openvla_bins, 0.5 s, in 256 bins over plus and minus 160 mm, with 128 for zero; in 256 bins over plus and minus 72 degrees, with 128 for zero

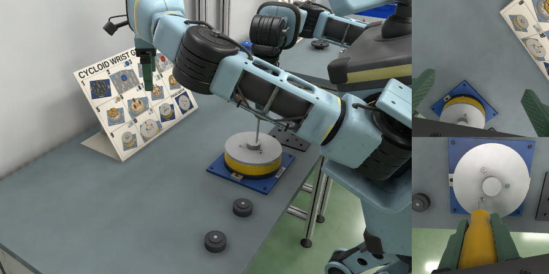R 146 -79 992, 0 84 55, 29 -52 80, 27. L -144 -158 957, 1 84 55, -7 -55 84, 110. Base. Camera 688, 0 -84 -54

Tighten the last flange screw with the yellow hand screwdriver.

135 132 129 128 101 109 1 128 128 128 128 128 128 254 128 128 128
